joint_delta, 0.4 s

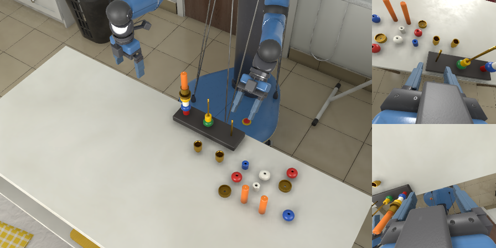R joints -21 48 66 0 -114 21, 638 2 206, 0 0 -100, 0 -100 0, 94. L joints 29 -11 120 17 -68 -23, 482 375 103, 70 9 -71, 13 -99 -1, 54. Torso joints 667. Camera 1276 889 1217, -44 -44 -78, -67 74 -4

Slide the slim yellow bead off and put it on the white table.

R500500499500500500500 L344472519388536657500
